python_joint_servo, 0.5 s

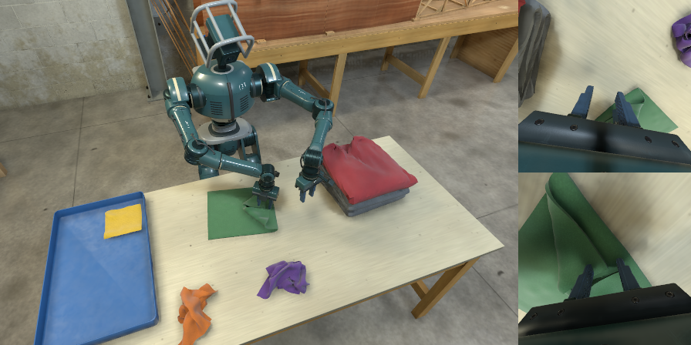R joints 78 -1 -106 68 -94 73 -71, 457 48 825, -3 -4 -100, 62 78 -5, 42. L joints 88 27 -92 66 -91 87 57, 583 185 966, 0 0 -100, 32 -95 0, 40. Torso joints 427. Base. Camera 1317 -288 1938, -67 24 -70, 34 94 0
right.servo_j([1.365, -0.012, -1.853, 1.181, -1.643, 1.281, -1.233])
right.gripper.move(0.042)
left.servo_j([1.536, 0.480, -1.601, 1.145, -1.581, 1.513, 0.992])
left.gripper.move(0.040)
torso.move(0.427)
base.move(0.000, 0.000, 0.000)

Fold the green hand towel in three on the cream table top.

right.servo_j([1.356, -0.016, -1.857, 1.170, -1.647, 1.274, -1.238])
left.servo_j([1.536, 0.479, -1.601, 1.142, -1.581, 1.513, 0.990])
